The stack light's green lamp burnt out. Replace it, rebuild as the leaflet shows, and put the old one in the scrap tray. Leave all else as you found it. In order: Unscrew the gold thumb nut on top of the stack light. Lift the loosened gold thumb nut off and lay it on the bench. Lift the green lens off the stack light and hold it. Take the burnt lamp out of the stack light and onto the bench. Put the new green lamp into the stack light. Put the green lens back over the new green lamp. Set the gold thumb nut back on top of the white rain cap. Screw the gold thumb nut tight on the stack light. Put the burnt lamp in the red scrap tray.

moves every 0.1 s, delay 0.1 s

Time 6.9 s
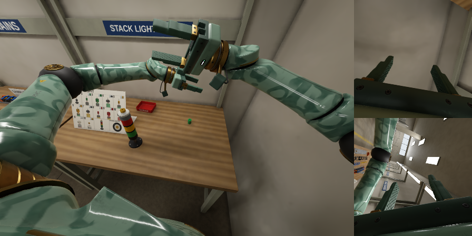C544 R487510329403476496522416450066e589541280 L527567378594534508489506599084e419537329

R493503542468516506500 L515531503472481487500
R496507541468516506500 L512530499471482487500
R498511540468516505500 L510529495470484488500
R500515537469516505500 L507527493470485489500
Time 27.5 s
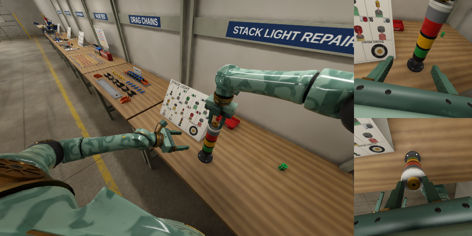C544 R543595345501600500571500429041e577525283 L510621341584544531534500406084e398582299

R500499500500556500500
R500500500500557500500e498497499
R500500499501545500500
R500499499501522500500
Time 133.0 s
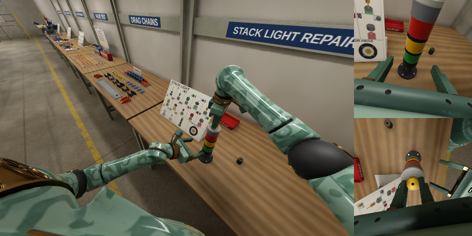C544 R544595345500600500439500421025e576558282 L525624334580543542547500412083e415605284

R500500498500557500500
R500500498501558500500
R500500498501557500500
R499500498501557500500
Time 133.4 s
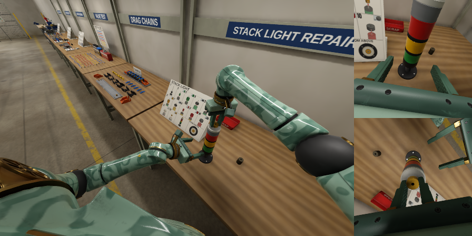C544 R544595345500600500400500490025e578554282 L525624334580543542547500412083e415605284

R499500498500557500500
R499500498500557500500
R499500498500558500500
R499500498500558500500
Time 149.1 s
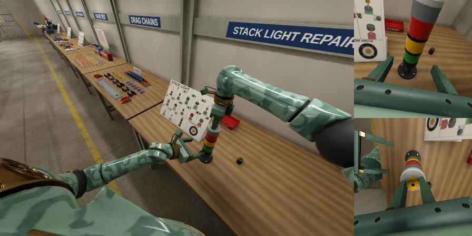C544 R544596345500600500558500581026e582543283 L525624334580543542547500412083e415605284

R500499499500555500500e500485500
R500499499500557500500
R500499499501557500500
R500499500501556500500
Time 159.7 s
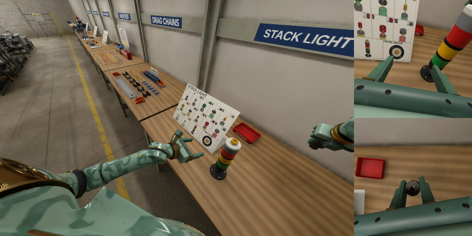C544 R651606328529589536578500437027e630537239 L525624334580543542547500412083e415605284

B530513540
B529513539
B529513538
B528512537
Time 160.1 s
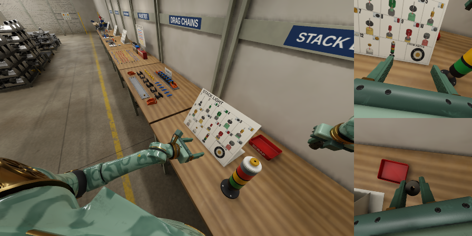C544 R651606328529589536578500437027e630537239 L525624334580543542547500412083e415604284

B525511534
B523510530
B520509526
B517507522
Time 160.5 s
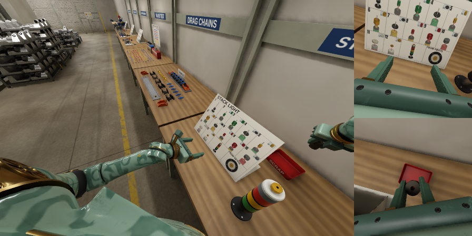C544 R651606328529589536578500437027e630537238 L525624334580543542547500412083e415604284

B513505517
B509504512
B505502507
hold
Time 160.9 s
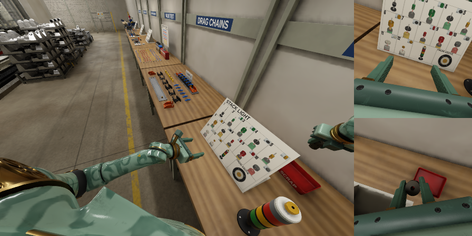C544 R651606328529589536578500437027e630537238 L525624334580543542547500411083e415604284

hold
hold
hold
hold
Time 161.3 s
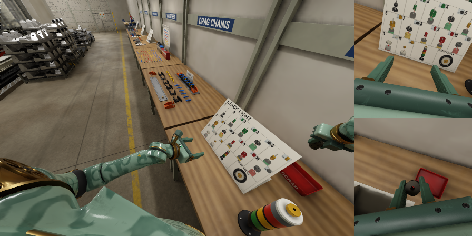C544 R651606328529589536578500437027e630537239 L525624335580543542547500412083e415605284

R503503497
R507509493
R513518487
R517527483
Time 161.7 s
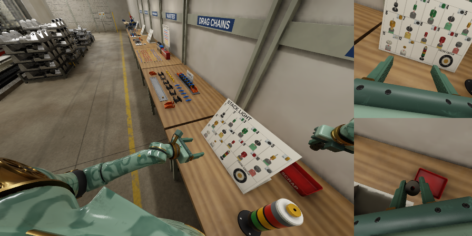C544 R652607327529589536578500437027e630538238 L525624334580543542547500412083e415605284

R517538480
R515548480
R509553483
R504554487e495523505
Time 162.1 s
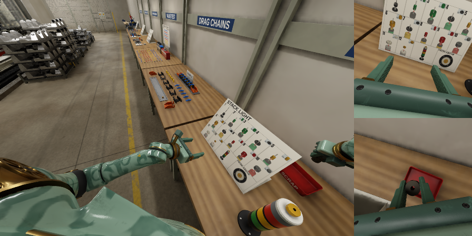C544 R659623319529589536578500437027e631545235 L525624334580543542547500412083e415605284

R501553491
R499548495
R498543497
R498536498
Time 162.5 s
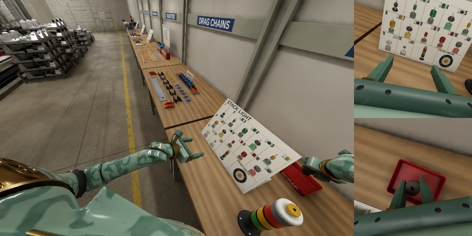C544 R661645315529589536577500437027e628556238 L525624334580543542547500412083e415605284

R498529498
R499522499
R500515500
R499509501
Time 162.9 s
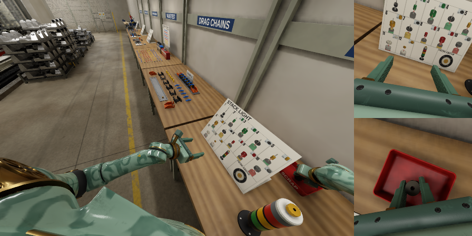C544 R660658314529589536577500437027e624565242 L525624334580543542547500412083e415605284

hold
hold
hold
R499501500500500500515
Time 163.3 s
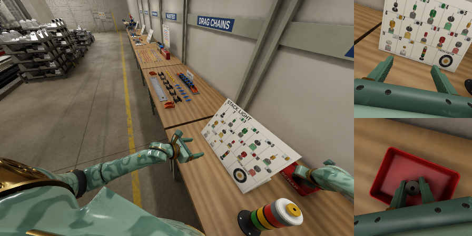C544 R660661315530588536577500437027e622567243 L525624334580543542547500412083e415605284

hold
R500501500
hold
R500498499
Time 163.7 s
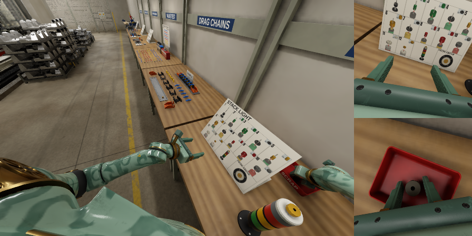C544 R660661315530588536577500437042e622567243 L525624334580543542547500412083e415605284

R499494499
R498489498
R497478497e512480491
R497468495e516474486
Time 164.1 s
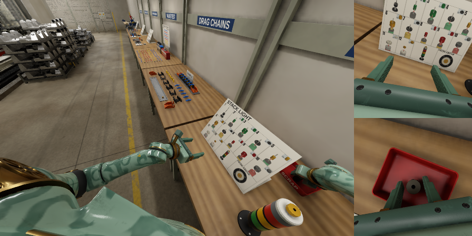C544 R660658314530588536577500437042e624565241 L525624334580543542547500412083e415605284

R495458494e517469480
R494453492
R495454493
R495463494
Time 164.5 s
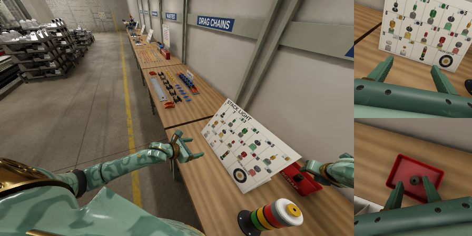C544 R658640312530588536577500437042e631553233 L525624335580543542547500412083e415605284

R496474497
R498483498
R499491499
hold
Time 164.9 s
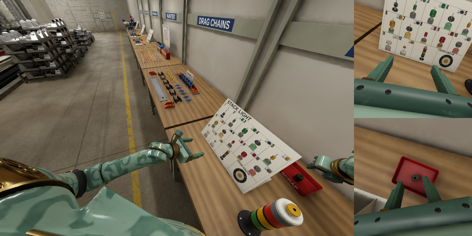C544 R657630310530588536577500437042e633547227 L525624334580543542547500412083e415605284

hold
hold
R500500500
hold
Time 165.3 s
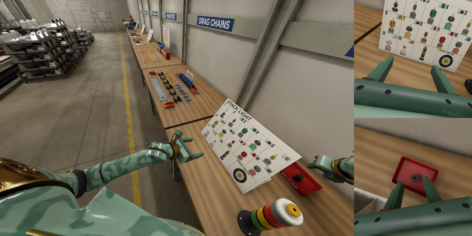C544 R656630310530588536577500437042e633547227 L525624334580543542547500412083e415605284

hold
hold
hold
hold
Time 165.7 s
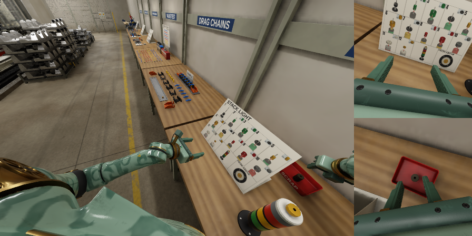C544 R657630310530588536578500437042e633547227 L525624334580543542547500412083e415605284

done
